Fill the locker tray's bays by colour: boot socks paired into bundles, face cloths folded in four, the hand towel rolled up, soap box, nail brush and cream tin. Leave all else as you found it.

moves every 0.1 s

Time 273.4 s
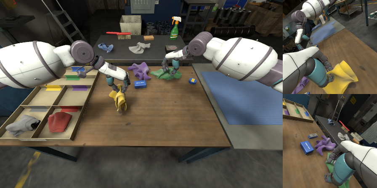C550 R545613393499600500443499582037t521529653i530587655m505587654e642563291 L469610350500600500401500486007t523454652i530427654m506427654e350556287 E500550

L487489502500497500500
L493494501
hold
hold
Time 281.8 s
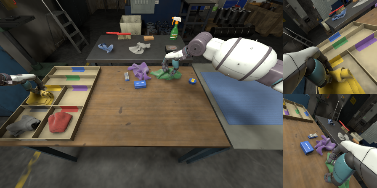C550 R545613393499600500443499582038t521529653i530587655m505587654e642563291 L328635371500600500500500400005t514454652i529430654m505426655e328546236 E500550

L500513512
L499513511
L500512511
L500512511
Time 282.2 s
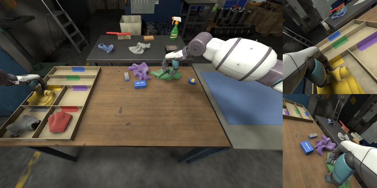C550 R545614393499600500443499582038t521529653i530587655m505587654e642563291 L328640375500600500500500400005t514454652i529430654m505426655e329549241 E500550

L501512511
L501511509
L500508506
L500505503
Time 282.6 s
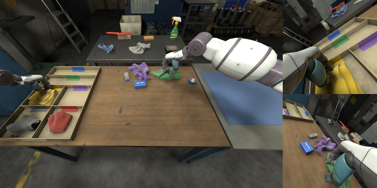C550 R545614393499600500443499582038t521529653i530587655m505587654e642563291 L328644379500600500500500400006t514454652i529430654m505426656e330551246 E500550

hold
L500503500
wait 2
L500502498t509480494i500512496m501510496
L500502497t509482495i500510496
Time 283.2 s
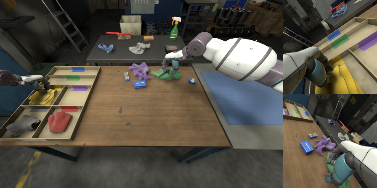C550 R545614393499600500443499582038t521529653i530587655m505587654e642563291 L328644378500600500500500400006t514454652i530430654m506426656e330551246 E500550

L500502495t509488497i500507498m501507497
L500503493t508496499i500502499m500504497
L500502492t507506501i500495500m500498498
L500502493t507503501i499498500m500502499
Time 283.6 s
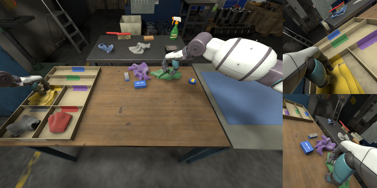C550 R545614393499600500443499582038t521529653i530587655m505587654e642563291 L328644376500600500500500400013t518458653i530425655m506424654e329550244 E500550

L500501494t506505501i499496500m500499499
L501499495t505508501i499494500m500495500
L501495497t504513500i500490499m500490499
L501491498t502514500i500490500m500490500
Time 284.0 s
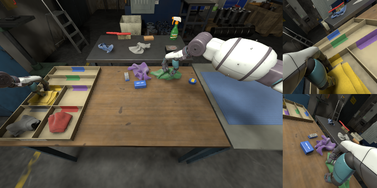C550 R545614393499600500443499582038t521529653i530587655m505587654e642563291 L328642375500600500500500400030t524467653i529417654m506417654e329550242 E500550

L500486499t501511500i500495500m500495500
L499482499t499505500i500500501
L499480499t498498500i500501500
L500479499500501500500t498495500
